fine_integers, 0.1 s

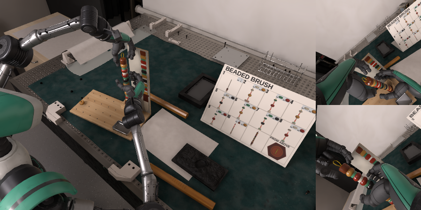R 591 13 1083, 13 99 0, 99 -13 0, 54, tips 15 12 124, 21 81 125, 4 81 125, -12 82 122, -28 84 109. L 592 3 1180, 0 0 -100, -100 -3 0, 48, tips 15 -15 125, 24 -78 125, 6 -78 125, -10 -40 66, -21 -39 59. Base. Camera 116 -598 1706, 52 47 -72, 66 -75 -1
59110,1271,108318,-13004,-11464,-13018,5405,1511,1237,12434,2111,8136,12525,403,8147,12534,-1230,8151,12150,-2751,8410,10899,59212,304,118040,22466,-21903,17,4785,1494,-1521,12482,2400,-7799,12527,627,-7814,12548,-1017,-4009,6600,-2108,-3901,5934,0,0,0

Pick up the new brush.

59306,3776,108155,-13028,-11439,-13034,5466,1523,1181,12434,2108,8170,12526,400,8072,12531,-1236,8139,12147,-2753,8440,10896,59269,822,117640,23361,-21009,24,4730,1506,-1530,12484,2397,-7805,12524,631,-7813,12546,-1018,-3981,6622,-2115,-3911,5916,2,10,3
